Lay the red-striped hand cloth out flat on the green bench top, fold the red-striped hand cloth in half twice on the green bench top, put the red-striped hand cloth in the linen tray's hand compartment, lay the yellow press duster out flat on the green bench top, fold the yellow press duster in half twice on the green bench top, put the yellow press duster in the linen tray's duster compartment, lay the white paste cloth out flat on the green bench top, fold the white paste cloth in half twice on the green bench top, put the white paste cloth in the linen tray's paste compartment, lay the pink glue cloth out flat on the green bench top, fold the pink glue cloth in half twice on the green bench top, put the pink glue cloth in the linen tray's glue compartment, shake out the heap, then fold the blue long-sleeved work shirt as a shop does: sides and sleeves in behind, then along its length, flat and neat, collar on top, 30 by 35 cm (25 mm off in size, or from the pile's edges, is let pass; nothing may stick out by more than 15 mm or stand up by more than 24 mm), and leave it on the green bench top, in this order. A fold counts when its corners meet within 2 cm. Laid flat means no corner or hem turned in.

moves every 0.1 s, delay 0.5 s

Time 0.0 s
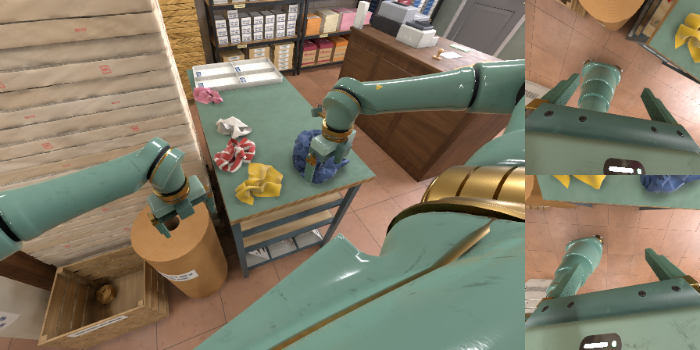C549 R547616352501600501581499558110e609538321 L456627316501600503582497558110e414555261 E464549

hold
E490497
E466490
E433481
E400471
E377465
E368462
E376464
E399471
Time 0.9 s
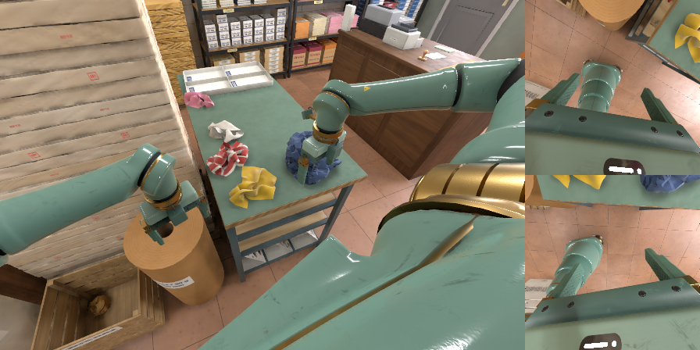C548 R538616355501600501577499564110e602538328 L450627312501600503577497563110e412556254 E460548

E434481
hold
hold
hold
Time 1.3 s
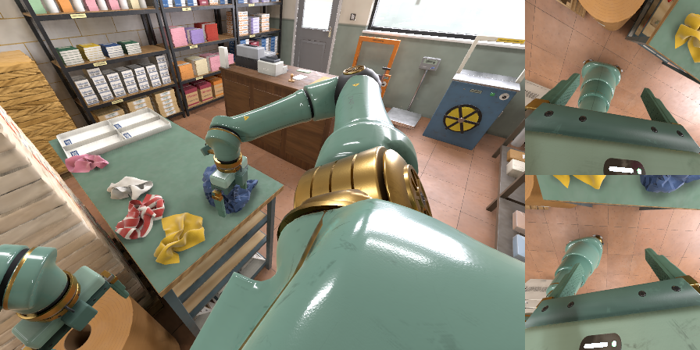C539 R465620351500600501530499595110e533542364 L415630268500600503531497595110e414559199 E427539

hold
hold
hold
E501500
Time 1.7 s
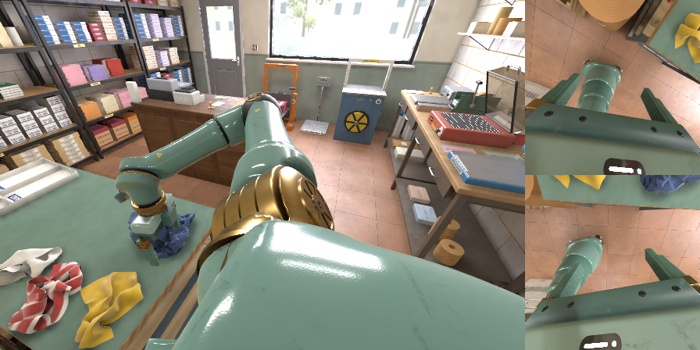C535 R439621339500600501508499600110e503543366 L408632247499600503509497600110e422561179 E414535

E511502
E533505
E563510
E594514
E622518
E643522
E657524
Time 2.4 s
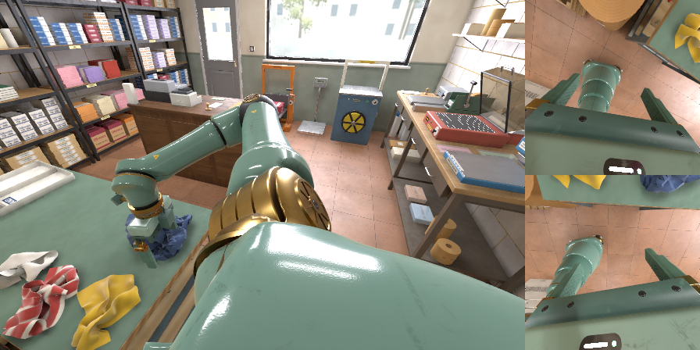C535 R439621339500600501509499600110e503543366 L408632247499600503509497600110e422561179 E415535

E661525
E656524
E642521
E619518
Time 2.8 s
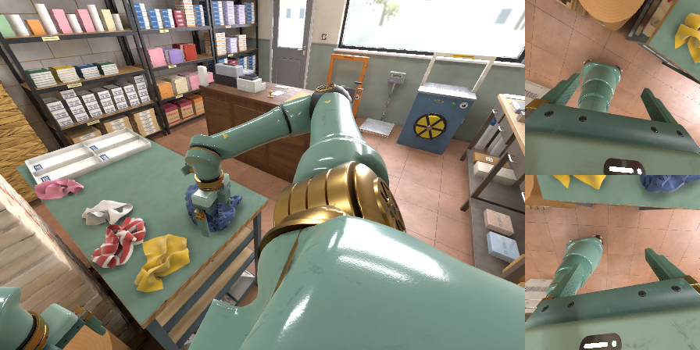C538 R480620355500600501541499591110e549542359 L420631278500600503542497591110e411560209 E434538

E590513
E556508
hold
hold
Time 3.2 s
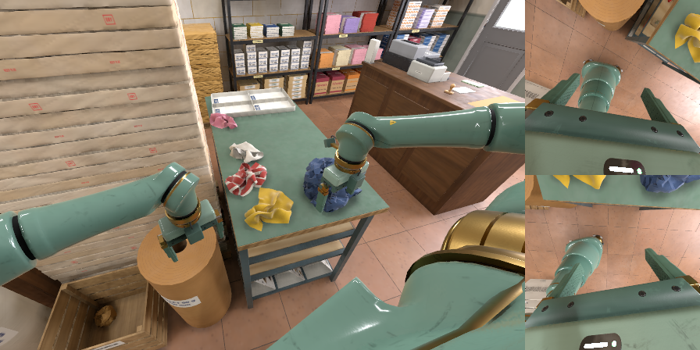C545 R573617338501600501592499538110e627539294 L477628324502600502593497538110e423557280 E477545

hold
hold
hold
hold
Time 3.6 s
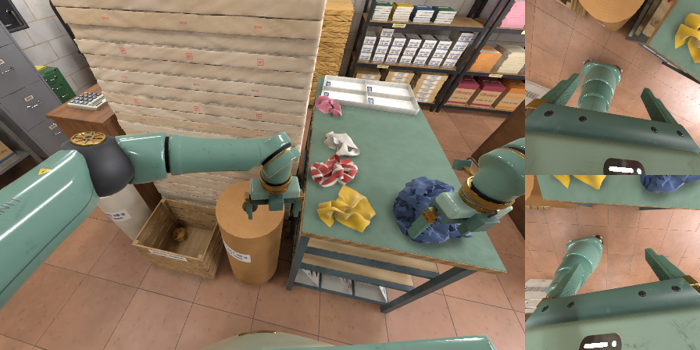C548 R608616308501600500600499503110e642538247 L512627328503600501600497503110e447556306 E498548

hold
B500499500
B499497500
B498495500
R501500499 B498493500
B498491500
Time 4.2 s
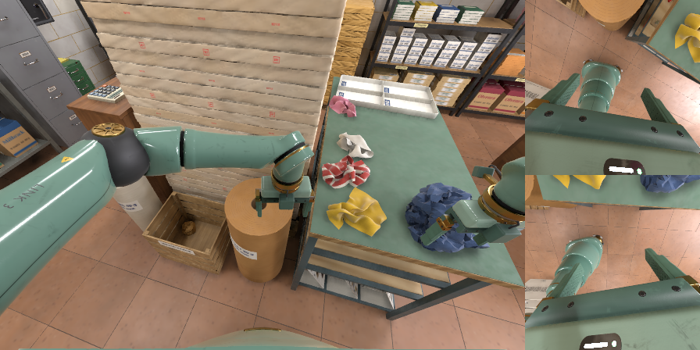C548 R611616304501600500600499499110e643538242 L516627327503600501600497499110e450556308 E500548

B497488500
B496486500
L500499499 B495484500
B494481500
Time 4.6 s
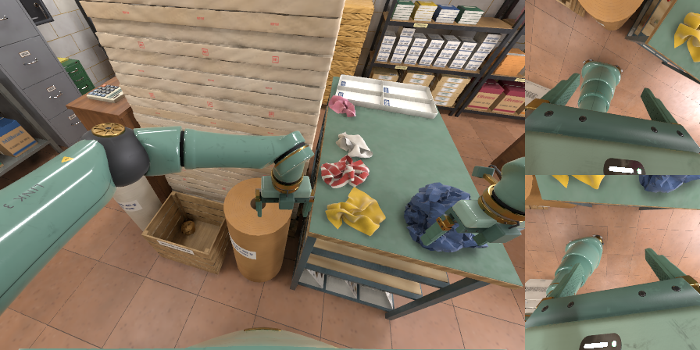C548 R611616303501600500600499499110e642538242 L516627327503600501600497499110e449556308 E500548

B494479500
B494477500
B493475500
B492474500
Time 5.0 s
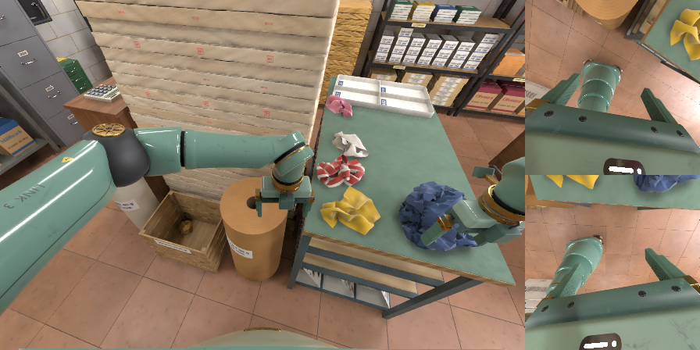C548 R611616303501600500600499499110e643538242 L516627327503600501600497499110e450556308 E500548

B491472499
B491470499
B491468500
B491466500
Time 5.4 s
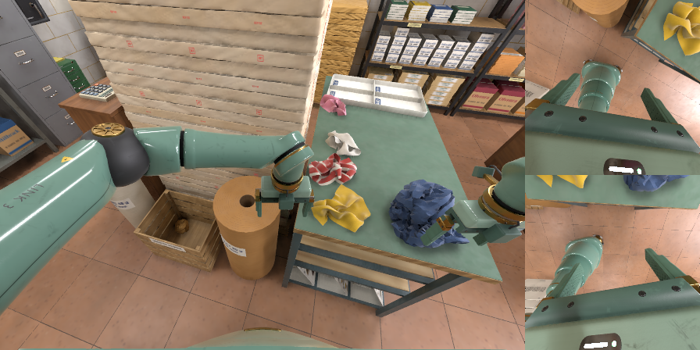C548 R611616303501600500600499499110e643538242 L516627327503600501600497499110e450556308 E500548

B490465500
B489464500
B489462500
B489461500
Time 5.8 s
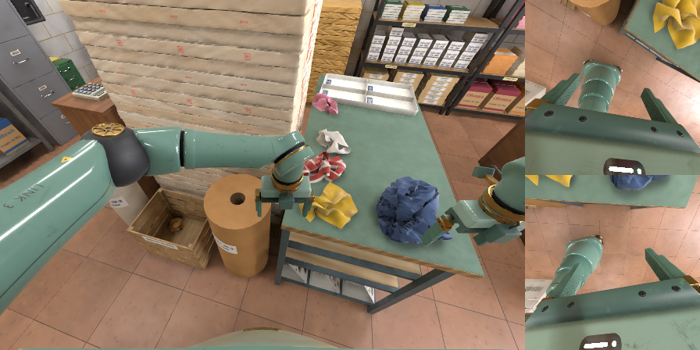C548 R611616304501600500600499499110e641538243 L516627328503600501600497499110e448556309 E500548

B489460500
B488459500
B488458499
B488458499
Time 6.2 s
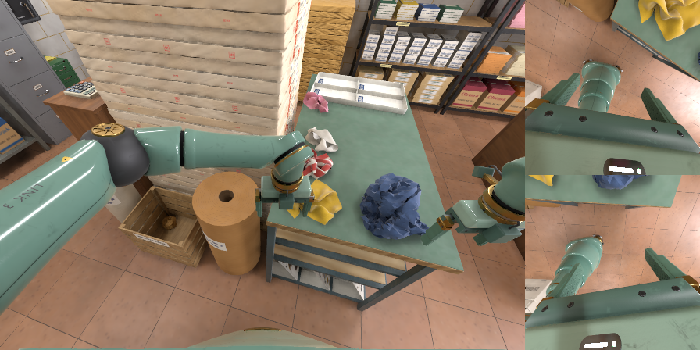C548 R611616303501600500600499499110e641538242 L516627327503600501600497499110e448556309 E500548

B487457500
B487456500
B488456500
B488456500
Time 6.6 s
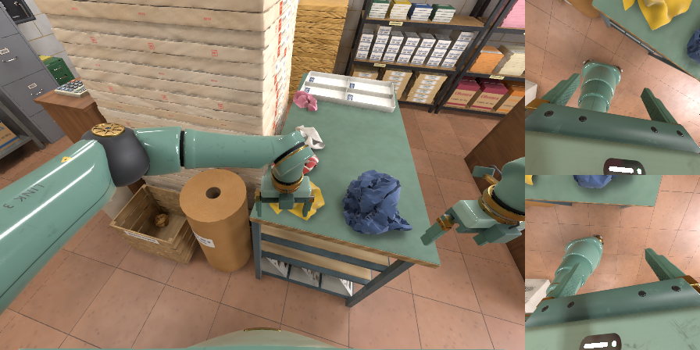C548 R611616303501600500600499499110e640538242 L516627327503600501600497499110e447556308 E500548

B487456500
B487456500
B487456499
B487456499
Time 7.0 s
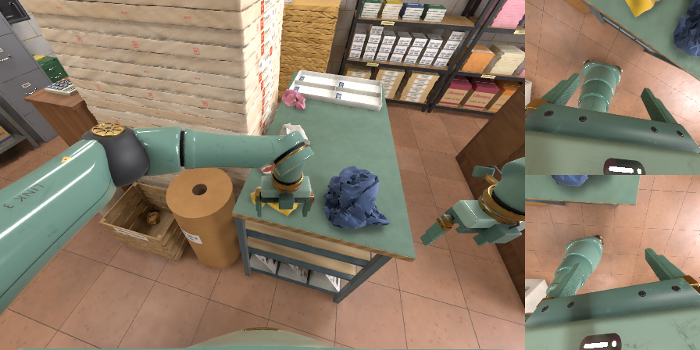C548 R611616304501600500600499499110e640538243 L516627327503600501600497499110e447556309 E500548

B487456500
B488457500
B488458500
R499499500 B488458500
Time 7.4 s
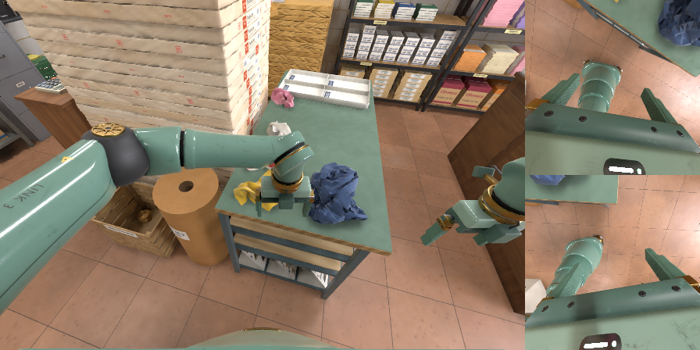C548 R611616304501600500600499499110e643538242 L516627327503600501600497499110e450556308 E500548

B488459500
B488460500
B489462499
B489462499
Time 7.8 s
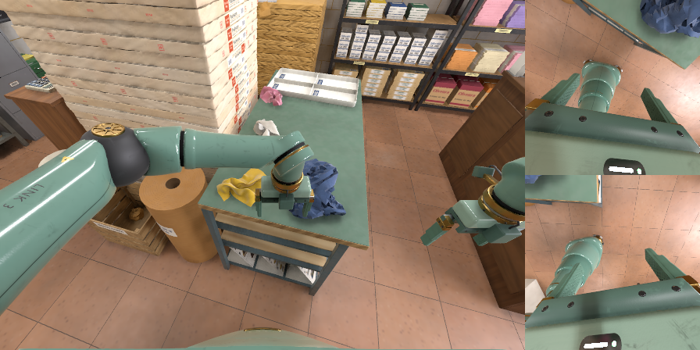C548 R611616304501600500600499499110e640538243 L516627327503600501600498499110e447556309 E500548

B489463500
B490465500
B491467500
B491468500
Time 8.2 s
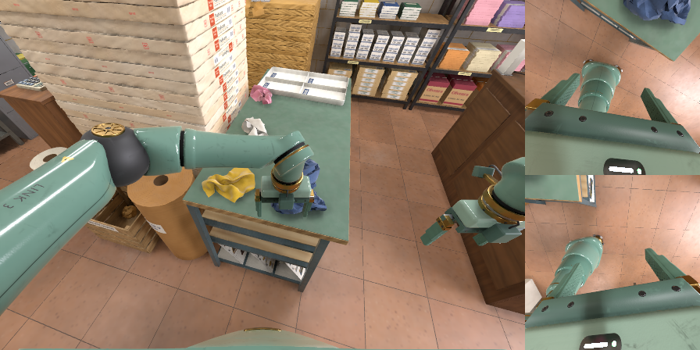C548 R611616304501600500600499499110e642538242 L516627327502600501600498499110e449556308 E500548

B491470500
B492472500
B492474500
B493475500
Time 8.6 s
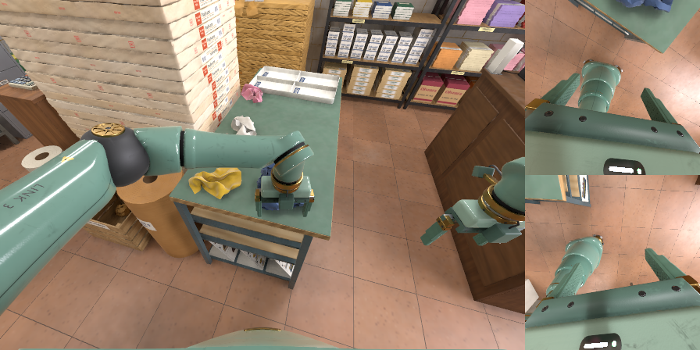C548 R611616304501600500600499499110e640538243 L516627327502600501600498499110e447556309 E500548

B494477500
B494479500
B494481500
B495484500
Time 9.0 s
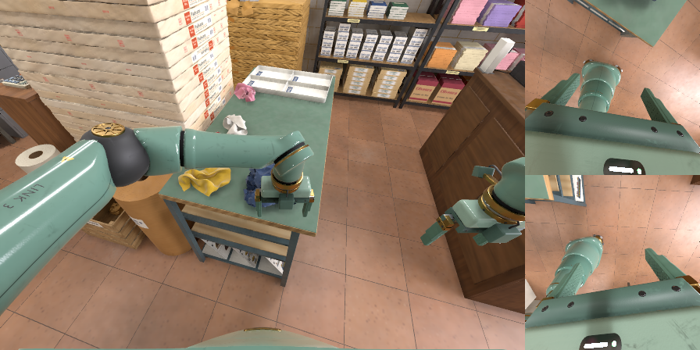C548 R611616304501600500600499499110e641538243 L516627328502600501600498499110e448556309 E500548

B496486499
B497488499
B497490500
B498493500
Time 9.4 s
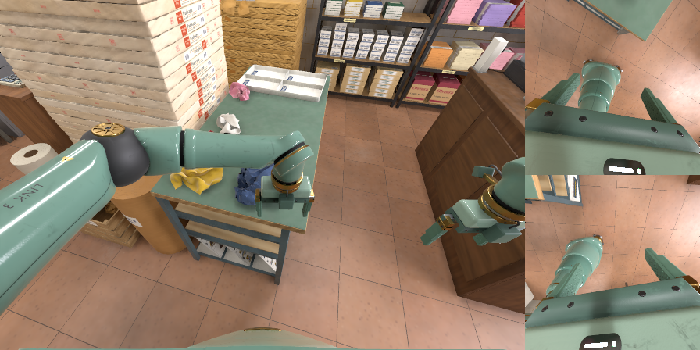C548 R611616304501600500600499499110e642538242 L516627327502600501600498499110e449556308 E500548

B499495500
hold
B499499501
B499498502
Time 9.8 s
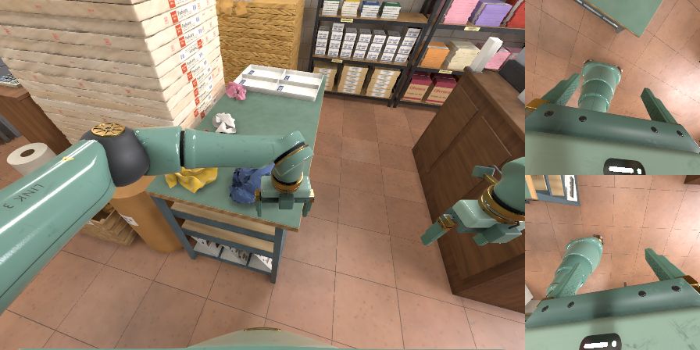C548 R611616304501600500600499499110e642538242 L516627327502600501600498499110e449556308 E500548

B500496504
B499493506
L501500500 B499491508
B499488511
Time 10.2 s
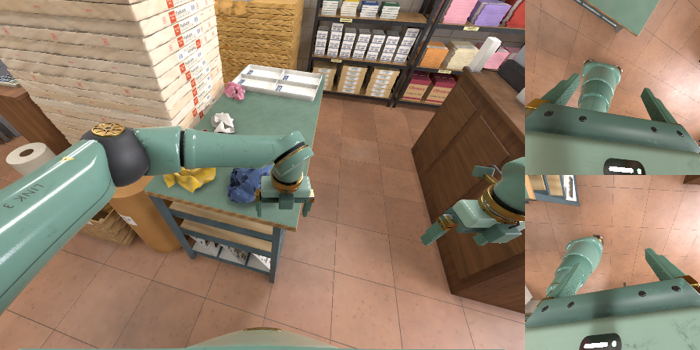C548 R611616304501600500600499499110e642538242 L516627327502600501600498499110e449556308 E500548

B498486513
B498484515
B498481517
B497479519
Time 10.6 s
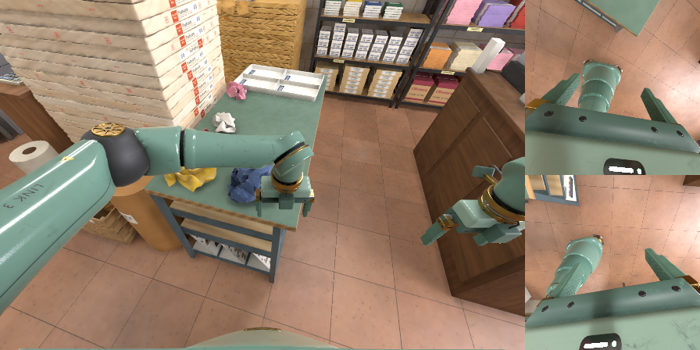C548 R611616303501600500600499499110e642538241 L516627327503600501600497499110e449556308 E500548

B497477521
B497475523
B497473525
B496471527
